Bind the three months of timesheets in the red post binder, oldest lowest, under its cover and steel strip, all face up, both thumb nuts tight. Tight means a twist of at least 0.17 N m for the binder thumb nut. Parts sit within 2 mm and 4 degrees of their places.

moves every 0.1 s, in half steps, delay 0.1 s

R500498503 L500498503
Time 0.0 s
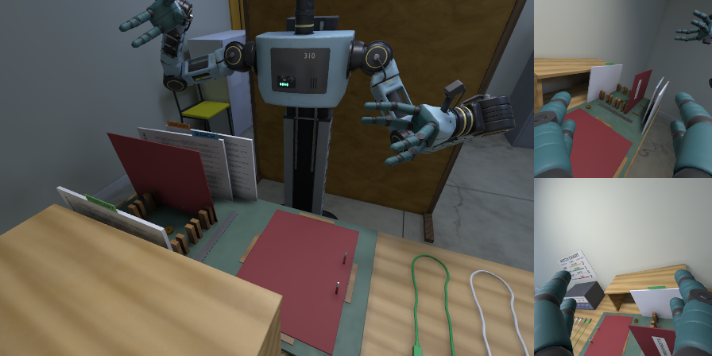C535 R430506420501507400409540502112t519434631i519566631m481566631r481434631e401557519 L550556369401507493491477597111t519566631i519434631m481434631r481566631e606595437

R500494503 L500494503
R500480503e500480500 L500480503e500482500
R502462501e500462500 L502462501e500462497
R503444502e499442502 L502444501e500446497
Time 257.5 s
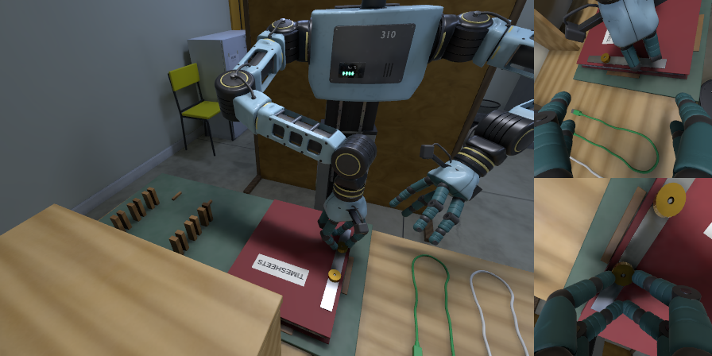C535 R532615353499600500401499489017t518484629i519517630m481504626r481495626e475544402 L565594346436573479512537592111t518566631i519434631m481433631r481566631e669539391

hold
R503498500498522499500
R506498502498544499500e505498496
R509498501498560499500
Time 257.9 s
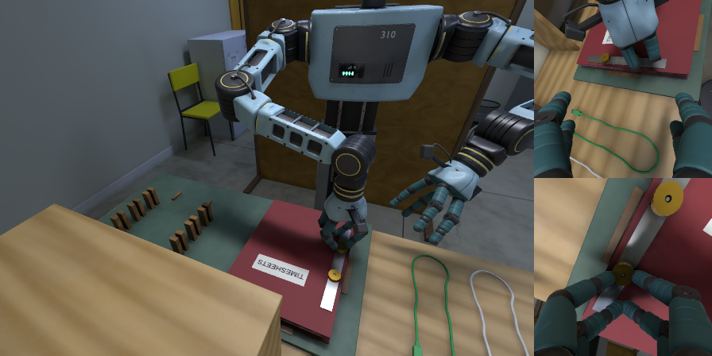C535 R532615353500600500400499495016t518484629i519517630m481504626r481495626e475544402 L565594346436573479512537592111t518566631i519434631m481433631r481566631e669539391

R510496500500568500500
R510498497500570500500
R511498495500568500500
R506498495498550499500
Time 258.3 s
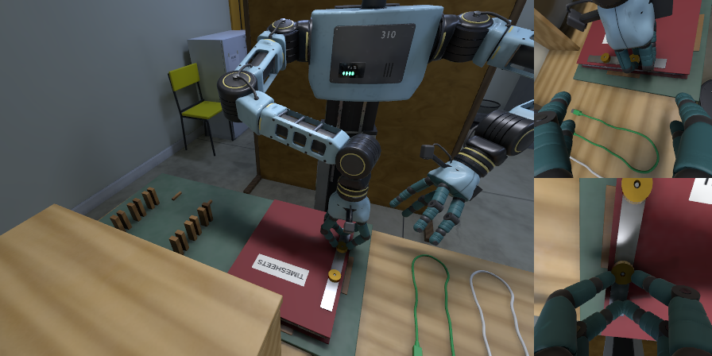C535 R534615353499600500405499531016t518484629i519516630m481504626r481495626e477545402 L566594346436573479512537592111t518566631i519434631m481433631r481566631e669539391

R502498497
hold
hold
hold
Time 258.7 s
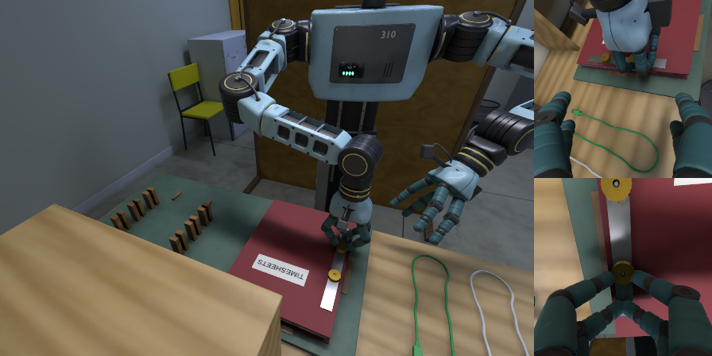C535 R535615353500600500411500546016t518484629i519516630m481504626r481495626e477545401 L566594346436573479512537592111t518566631i519434631m481433631r481566631e669539391

hold
R498498499500512500500
R500498497500522500500
R501498496500532500500
R501498496500532500500
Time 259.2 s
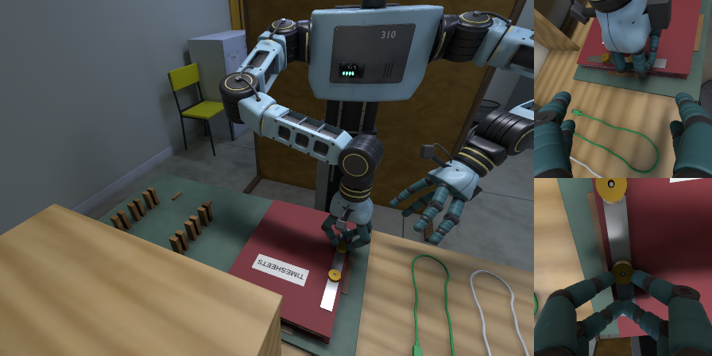C535 R536615353500600500415500552016t518484629i519516630m481504626r481495626e478545401 L566594346436573479512537592111t518566631i519434631m481433631r481566631e669539391

R500498497498524499500
Rt501525488i499460473r500527481
Rt501523488i499464474m500473480r500528480
R495500497500502500500t500516492i500475482m500471480r500529480
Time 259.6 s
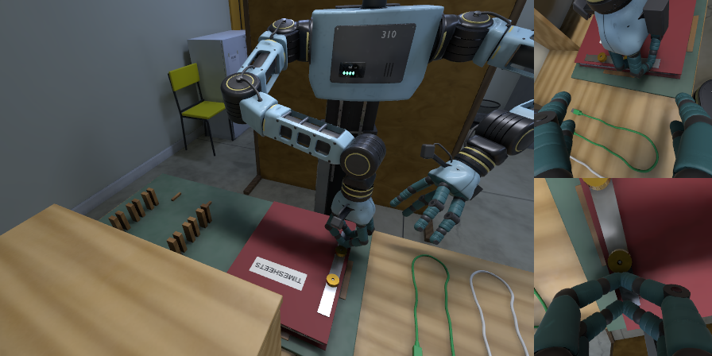C535 R536615353500600500422500562000t518494625i519502625m481505626r481495626e478546401 L566594346435573479512537592111t518566631i519434631m481433631r481566631e669539391

Rm500471479
Rt501493504i500507504m500505503r500495503
Rt501504500i500490496m500488495r500512495
R496502499t501502500i500492497m500491496r500510496
R499502502t501494502i500502501m500501500r500499500
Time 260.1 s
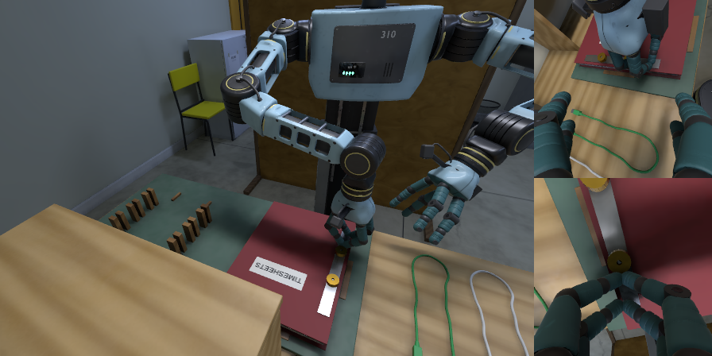C535 R536614353500600500422500563000t518494627i519505627m481506628r481494628e478546401 L566594346436573479512537592111t518566631i519434631m481433631r481566631e669539391

R500502503t501484504i500516504m500515503r500485503
R500502503500500500500t501481504i500521504m500520503r500480503
Rt500483503
Rt500492501i500510501
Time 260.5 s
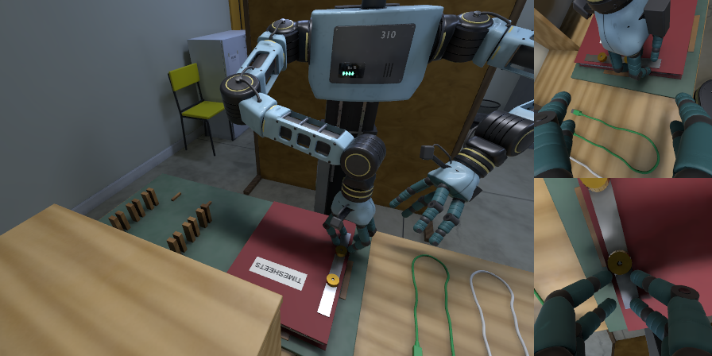C535 R536615353500600500423500563025t519478631i519519631m481519631r481481630e478546401 L565594346436574479512537592111t518566631i519434631m481433631r481566631e669539391

R497498500t500498500 L499498504
R491498491500502500500
R486500485500484500500
R480500483500454500500
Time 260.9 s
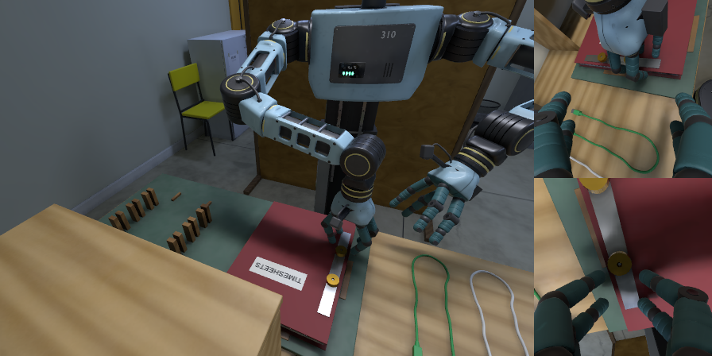C535 R536615352500600500423500563036t519473631i519526631m481526631r481474631e478546401 L565594346436573479512537592111t518566631i519434631m481433631r481566631e669539391

R478502489500426500500
R480500498500408500500
R482500502500400500500
R482498502500398500500
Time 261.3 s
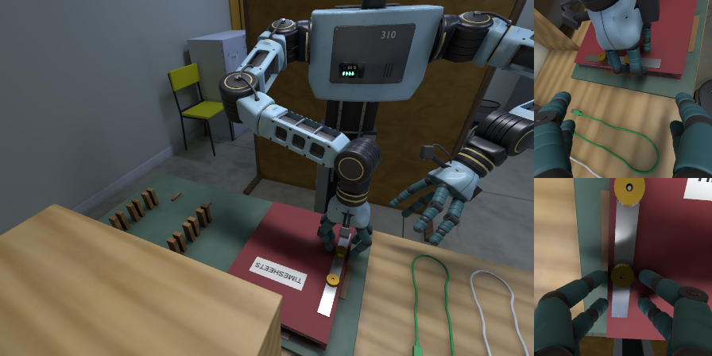C535 R533615350500600500404500528036t519473631i519526631m481526631r481474631e478545401 L565594346436573479512537592111t518566631i519434631m481433631r481566631e669539391

R484498501500414500500
R490498503500444500500
R495500504
hold
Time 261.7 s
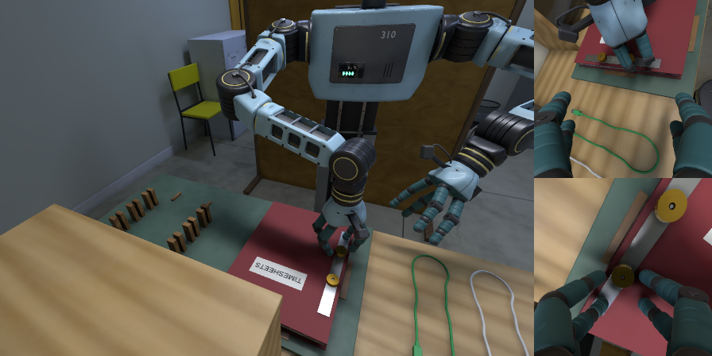C535 R531615350500600500401500485036t519473631i519526631m481526631r481474631e476543401 L565594346436573479512537592111t518566631i519434631m481433631r481566631e669539391

hold
hold
R500498500t500506500i500493500m500494500r500506500
Rt500512500i500487500m500488500r500512500
Rt500512500i500487500m500488500r500512500
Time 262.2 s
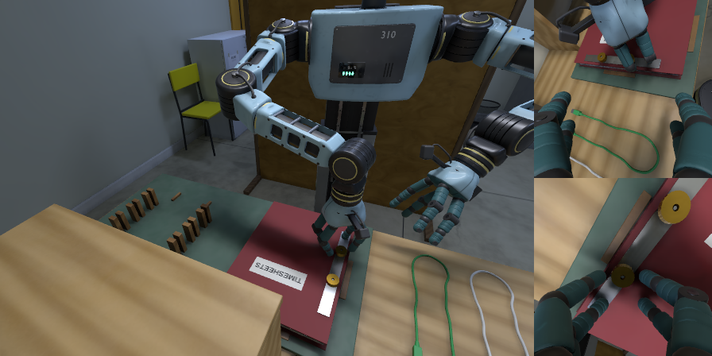C535 R531615350500600500401500483034t519475631i519525631m481525631r481475631e476543401 L565594346436573479512537592111t518566631i519434631m481433631r481566631e669539391

Rt500503499i500494498m500495499r500505499
Rt500512494i500479490m500483492r500517492
R499500502500502500500t500522488i500464478m500470481r500530481
R502500501498512499500t500528485i500459472m500466476r500534476
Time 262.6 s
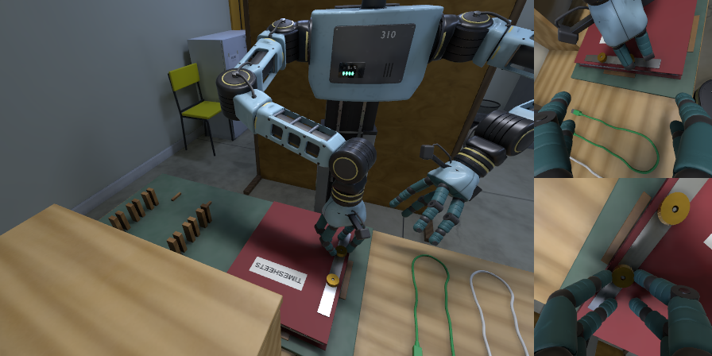C535 R531615350500600500401500483020t519482631i519518631m481513629r481487629e476543401 L565594346436573479512537592111t518566631i519434631m481433631r481566631e669539391

R503498502498524499500t500527486m500475482r500525482
R505498503498534499500t500528485i500458471m500474481r500526481
R505498503500536500500
R504498505500528500500
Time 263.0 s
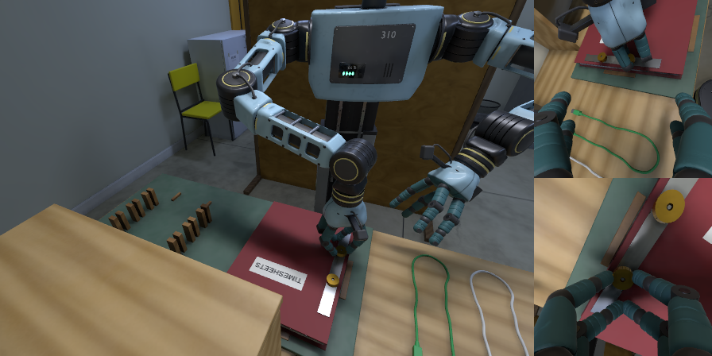C535 R531615350500600500400500493017t518483630i519517631m481505626r481495626e476544401 L565594346436573479512537592111t518566631i519434631m481433631r481566631e669539391

Rt500523490i500464479m500480488r500520488
Rt500520492i500468483m500483491r500517491
Rt500523490i500464479m500480488r500520488
Rt501526487i500461475m500476484r500524484
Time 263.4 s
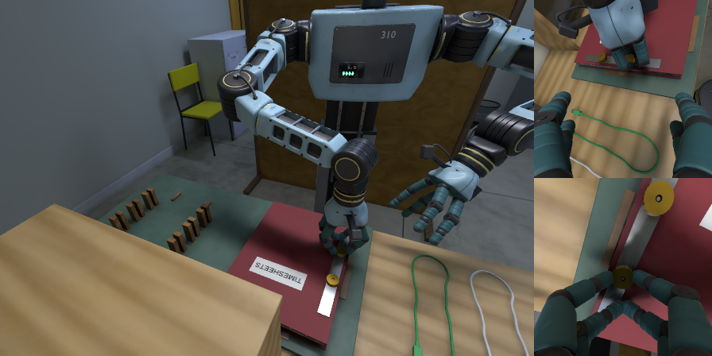C535 R532615350500600500400500505018t518483630i519517631m481505626r481495626e477544401 L565594346436573479512537592111t518566631i519434631m481433631r481566631e669539391

Rt501528485i500458471m500473480r500527480
R500498503500508500500
R502498501500518500500
R503498502500528500500
R504498501500534500500
